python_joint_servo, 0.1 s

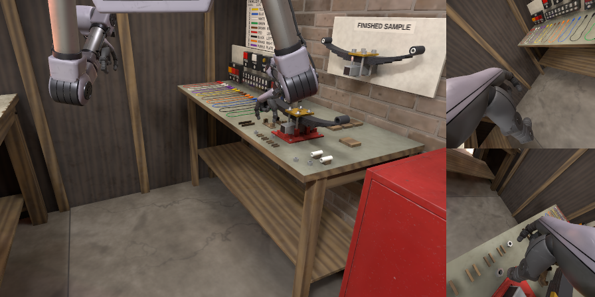R joints -5 21 99 43 -63 -50, 433 -332 946, 8 -9 -99, 70 72 -1, 38, tips 15 9 125, 24 83 126, 5 43 74, -11 40 66, -27 37 60. L joints 1 10 129 8 -92 6, 441 299 1143, 0 0 -100, -100 1 0, 38, tips 15 -10 115, 24 -82 117, 5 -43 74, -11 -40 66, -27 -38 59. Torso joints 758. Base. Camera -770 -140 1353, 91 -1 -41, -1 -100 -1
right.servo_j([-0.089, 0.371, 1.723, 0.752, -1.095, -0.870])
right.gripper.move(0.038)
right.move_thumb(0.015, 0.009, 0.125)
right.move_index(0.024, 0.083, 0.126)
right.move_middle(0.005, 0.043, 0.074)
right.move_ring(-0.011, 0.040, 0.066)
right.move_little(-0.027, 0.037, 0.060)
left.servo_j([0.013, 0.176, 2.256, 0.146, -1.614, 0.106])
left.gripper.move(0.038)
left.move_thumb(0.015, -0.010, 0.115)
left.move_index(0.024, -0.082, 0.117)
left.move_middle(0.005, -0.043, 0.074)
left.move_ring(-0.011, -0.040, 0.066)
left.move_little(-0.027, -0.038, 0.059)
torso.move(0.758)
base.move(0.000, 0.000, 0.000)

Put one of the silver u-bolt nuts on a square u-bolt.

right.servo_j([-0.112, 0.418, 1.663, 0.851, -1.003, -0.971])
right.gripper.move(0.027)
right.move_thumb(0.015, 0.018, 0.125)
right.move_index(0.023, 0.073, 0.126)
right.move_middle(0.005, 0.044, 0.075)
right.move_little(-0.027, 0.038, 0.060)
left.servo_j([0.013, 0.175, 2.256, 0.145, -1.614, 0.105])
left.move_thumb(0.016, -0.010, 0.115)
